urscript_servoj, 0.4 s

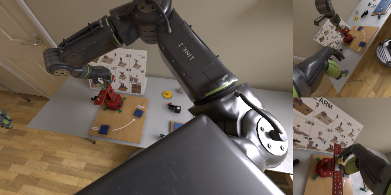R joints 112 -1 -115 83 93 -98 140, 492 -20 1013, 0 0 -100, 44 -90 0, 12, tips 10 33 123, 24 63 125, 6 58 123, -10 43 56, -22 42 51. L joints 84 83 -67 109 118 -78 -38, 388 328 1083, 0 0 -100, -42 91 0, 40, tips 15 -19 125, 23 -74 125, 6 -75 126, -10 -40 66, -21 -39 60. Torso joints 432. Base. Head -30 55. Camera 84 -33 1390, 49 -29 -82, -50 -87 0
servoj([1.9606, -0.0125, -2.0110, 1.4497, 1.6187, -1.7035, 2.4520]) # right
rq_move(222) # right
set_thumb([0.010, 0.033, 0.123]) # right
set_index([0.024, 0.063, 0.125]) # right
set_middle([0.006, 0.058, 0.123]) # right
set_ring([-0.010, 0.043, 0.056]) # right
set_little([-0.022, 0.042, 0.051]) # right
servoj([1.4707, 1.4539, -1.1616, 1.8995, 2.0566, -1.3540, -0.6639]) # left
rq_move(148) # left
set_thumb([0.015, -0.019, 0.125]) # left
set_index([0.023, -0.074, 0.125]) # left
set_middle([0.006, -0.075, 0.126]) # left
set_ring([-0.010, -0.040, 0.066]) # left
set_little([-0.021, -0.039, 0.060]) # left
set_torso([0.432])
set_base([0.000, 0.000, 0.0000])
set_head([-0.5202, 0.9624])

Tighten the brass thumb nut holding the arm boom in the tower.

servoj([1.9716, 0.0094, -2.0110, 1.5035, 1.5753, -1.6711, 2.4095]) # right
rq_move(196) # right
set_thumb([0.010, 0.027, 0.123]) # right
set_index([0.024, 0.069, 0.125]) # right
set_middle([0.006, 0.064, 0.124]) # right
set_thumb([0.015, -0.018, 0.125]) # left
set_index([0.023, -0.075, 0.125]) # left
